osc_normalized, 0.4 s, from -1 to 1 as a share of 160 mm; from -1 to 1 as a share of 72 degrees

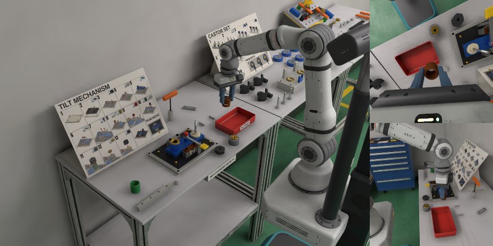R 485 -36 153, 1 1 -100, 38 92 1, 35. Camera -321 1263 1081, 51 -64 -57, -78 -62 0

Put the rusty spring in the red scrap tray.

[-0.116, -0.488, -0.236, -0.003, 0.004, -0.122, 0.57]
